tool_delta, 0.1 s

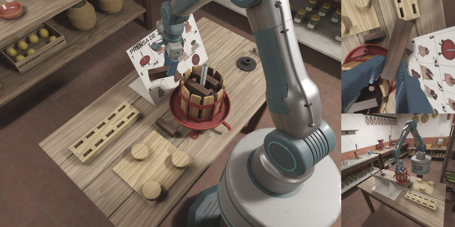R -13 772 739, -10 99 -4, -28 1 96, 27. Base. Camera 1029, 0 83 55, 100 1 0

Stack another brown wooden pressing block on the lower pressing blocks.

R486501489501500484473
